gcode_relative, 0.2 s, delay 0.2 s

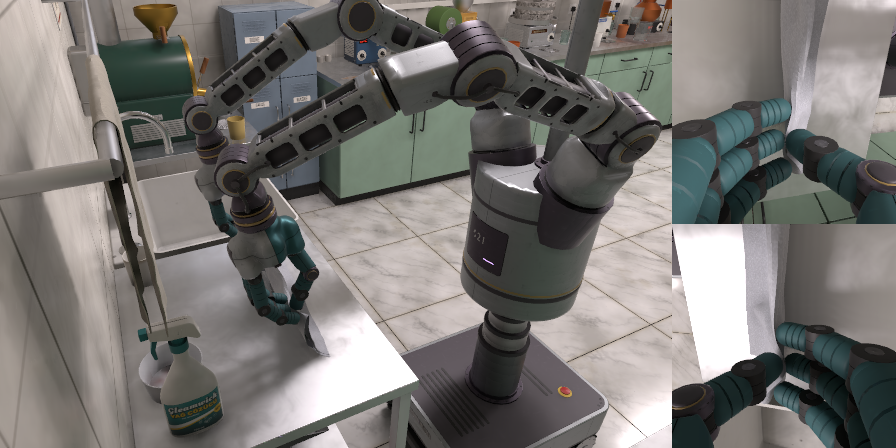R 777 -307 981, -22 -1 -97, 97 1 -22, 0, tips 0 -16 232, 37 4 233, 0 12 236, -37 0 233. L 785 66 990, -22 0 -98, -98 -1 22, 0, tips 0 17 231, 37 -5 233, 0 -11 235, -37 -3 232. Camera 1034 856 1695, -36 -78 -52, -91 42 0

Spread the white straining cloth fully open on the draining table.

T1 G91 G1 X20.2 Y0.1 Z22.8 A0.3 B-3.8 C0.0 S0.0
T2 G91 G1 X18.9 Y0.6 Z24.3 A-0.2 B-4.1 C0.0 S0.0
